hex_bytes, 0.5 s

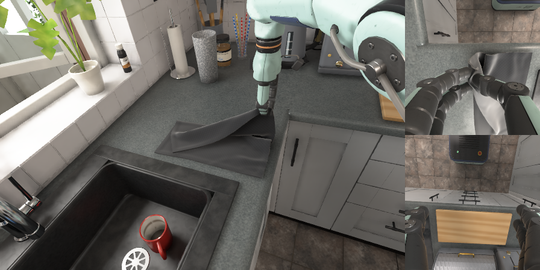R 698 190 350, 0 100 0, -91 0 41, 152, tips 0 -92 177, 15 90 178, -15 90 178. L 132 417 556, 0 100 0, -35 0 -94, 0, tips 0 11 176, 15 -10 178, -15 -10 177. Camera 1449, -9 67 74, 99 13 0

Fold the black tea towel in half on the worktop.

80080080080080080000080080080080080080080080080085A37AADB7F87F5866FFF800800800800800800800800800
